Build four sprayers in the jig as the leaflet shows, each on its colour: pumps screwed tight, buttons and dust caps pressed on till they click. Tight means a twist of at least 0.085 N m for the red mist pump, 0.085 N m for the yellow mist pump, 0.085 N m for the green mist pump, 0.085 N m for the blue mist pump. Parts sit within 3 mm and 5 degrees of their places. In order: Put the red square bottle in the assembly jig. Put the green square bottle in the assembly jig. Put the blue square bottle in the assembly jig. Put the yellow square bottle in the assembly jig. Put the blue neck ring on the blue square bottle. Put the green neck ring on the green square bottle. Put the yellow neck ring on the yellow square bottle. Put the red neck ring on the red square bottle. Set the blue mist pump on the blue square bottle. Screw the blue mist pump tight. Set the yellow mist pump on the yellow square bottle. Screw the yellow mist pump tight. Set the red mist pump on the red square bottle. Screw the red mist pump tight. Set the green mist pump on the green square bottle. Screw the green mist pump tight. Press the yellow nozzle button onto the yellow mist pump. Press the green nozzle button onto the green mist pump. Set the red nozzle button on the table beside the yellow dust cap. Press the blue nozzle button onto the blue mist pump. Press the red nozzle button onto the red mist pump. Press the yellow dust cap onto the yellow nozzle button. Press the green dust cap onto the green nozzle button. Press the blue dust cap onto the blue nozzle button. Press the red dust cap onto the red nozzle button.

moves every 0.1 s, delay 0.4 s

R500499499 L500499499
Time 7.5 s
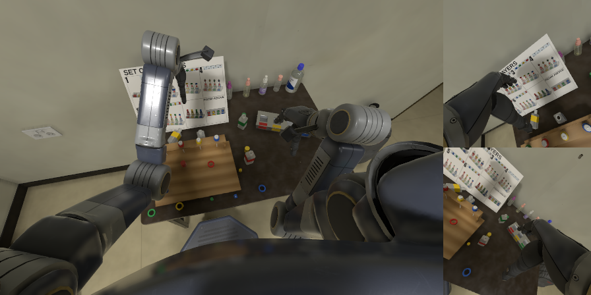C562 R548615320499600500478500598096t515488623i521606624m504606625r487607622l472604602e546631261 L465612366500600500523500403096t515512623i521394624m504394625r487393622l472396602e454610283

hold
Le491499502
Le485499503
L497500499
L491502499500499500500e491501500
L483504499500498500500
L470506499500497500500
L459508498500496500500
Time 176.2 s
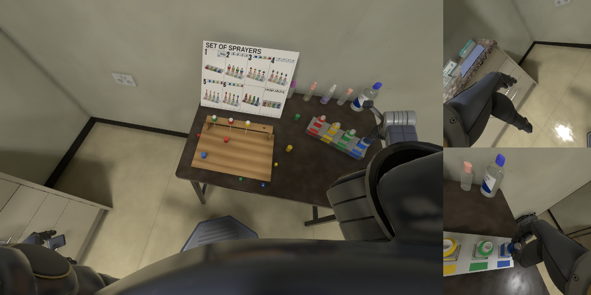C562 R654661346500600501588499547015t511532623i525562625m506564625r490543556l478542551e605606258 L387645245500600500580500440096t515512623i521394624m504394625r487393622l472396602e475624219

Rt502493500m500505500r500499503l501497503
Rt503494501r500498507l501498505
Ri499502501r500500505l500499503
Rr500499503l500500502
Rr500500502l500500502
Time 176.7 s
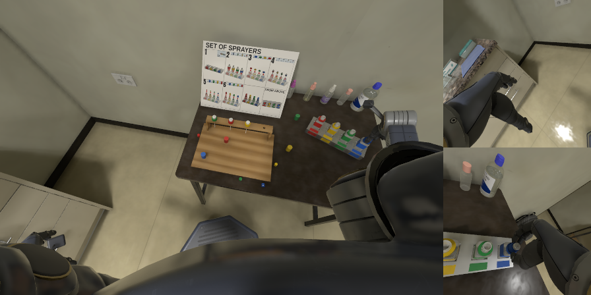C562 R654661346500600501588499547030t512525623i525570625m506571625r490542557l478540553e605606258 L387645245500600500580500440096t515512623i521394624m504394625r487393622l472396602e475624219

R499498498r500500502
R499495498m501500501r500500502
R499490499r500500502l500500502
R499483500
R500476499r500500502
R500477499l501500501
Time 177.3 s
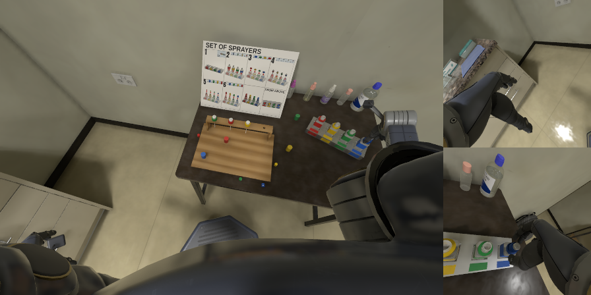C562 R654660345500600501588499547035t514522624i524572626m506571625r490541564l478539557e605605258 L387645245500600500580500440096t515512623i521394624m504394625r487393622l472396602e475624219

R499483500
R499490500
hold
hold
hold
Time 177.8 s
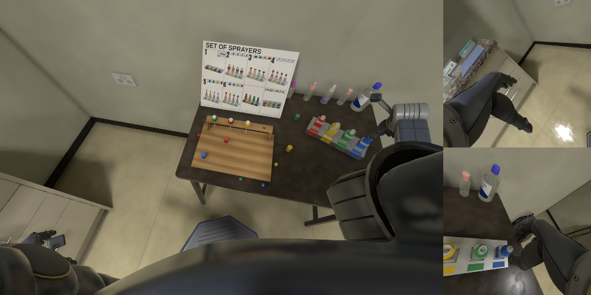C562 R654651346500600501588499547035t514522624i524572626m507572626r490541566l479539559e607602257 L387645245500600500580500440096t515512623i521394624m504394625r487393622l472396602e475624219

Re494507502
Re488515506
Re484518508
Re483517509
R499499500e483515510
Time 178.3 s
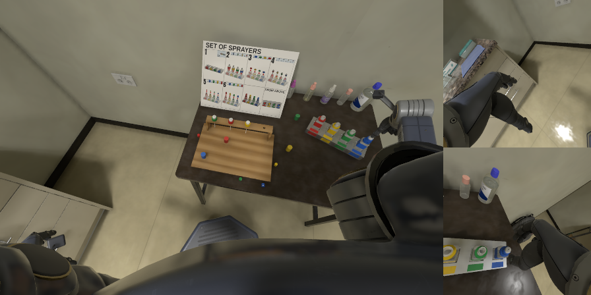C562 R654649346500600501588499547035t514522624i524572626m507572626r490541566l479539559e606603258 L387645245500600500580500440096t515512623i521394624m504394625r487393622l472396602e475624219

R499499499e483514511
Re483513511
Re484512511
hold
R499499499
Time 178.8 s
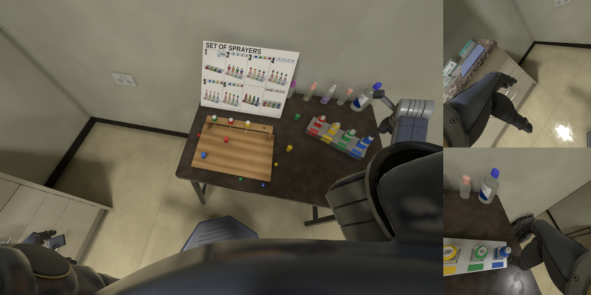C562 R654649346500600501588499547035t514522624i524572626m507572626r490541566l479539559e597612263 L387645245500600500580500440096t515512623i521394624m504394625r487393622l472396602e475624219

hold
hold
R494498497500499500500
R486498494500498500500e497503488
R474498489500495500500e497505477
R462498486500493500500e494507470
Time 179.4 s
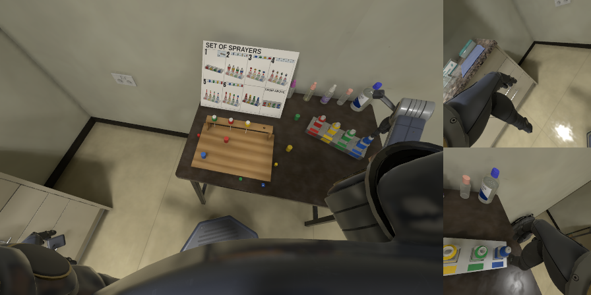C562 R654649346500600501588499547035t514522624i524572626m507572626r490541566l479539559e593615266 L387645245500600500580500440096t515512623i521394624m504394625r487393622l472396602e475624219

R453499484500492500500e484512473
R449498485500491501500e473516479
R448499486500490501500e465518484
R447500486499489501500e460518486
R447499487499489500500
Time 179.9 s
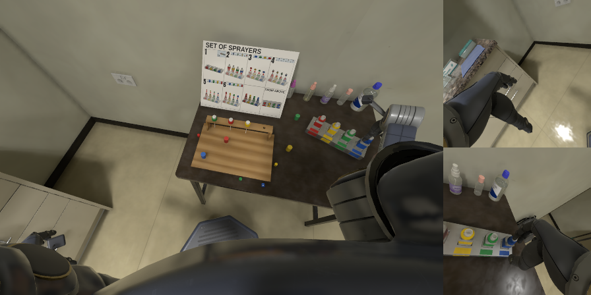C562 R638649340501600501583498556035t514522624i524572626m507572626r490541566l479539559e589619254 L387645245500600500580500440096t515512623i521394624m504394625r487393622l472396602e475624219

R448497489500489500500
R450498491500490501500e441513504
R452499494499490501500e427509515
R451499496499489500500e417500521
R449500497499488500500e419490517
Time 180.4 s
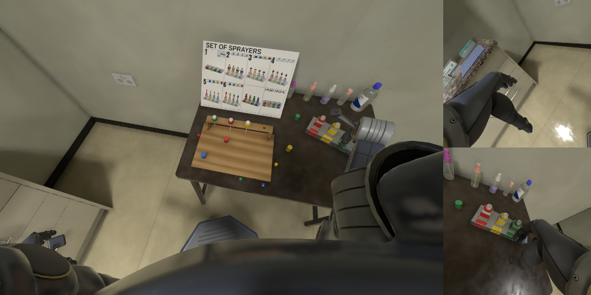C562 R610648333500600502570499571035t514522624i524572626m507572626r490541566l479539559e565629247 L387645245500600500580500440096t515512623i521394624m504394625r487393622l472396602e475624219

R448500500500488500500e435485507
R447502503499487500500
R448501506499486501500
R449500510500486501500
R450500515500485500500
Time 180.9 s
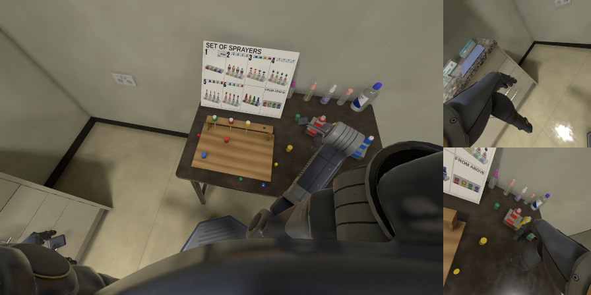C562 R582648332500600501554499584035t514522624i524572626m507572626r490541566l479539559e524627254 L387645245500600500580500440096t515512623i521394624m504394625r487393622l472396602e476624219

R451501518500485500500e500499492
R454502523500485501500
R458502529500485501500e519509509
R462503533500485501500e514507520
R465504536500485501500e497499528
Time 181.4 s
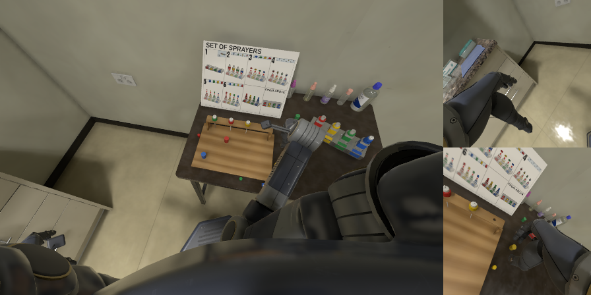C562 R553648339500600500528500596035t514522624i524572626m507572626r490541566l479539559e514622249 L387645245500600500580500440096t515512623i521394624m504394625r487393622l472396602e476624219

R471503536501487501500e487493531
R479502532501489500500e486491529
R487501524501492500500
R493500515501496501500
R497500507501498501500
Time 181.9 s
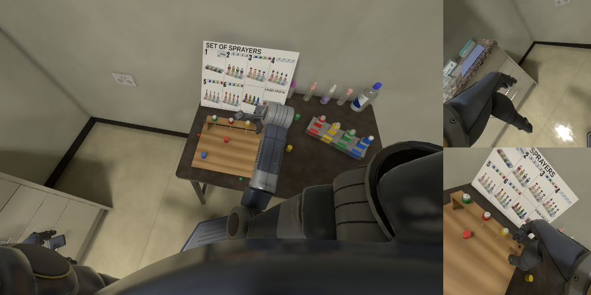C562 R532650357499600499501501600035t514522624i524572626m507572626r490541566l479539559e515623261 L387645245500600500580500440096t515512623i521394624m504394625r487393622l472396602e476624219

hold
R501499499
hold
hold
hold
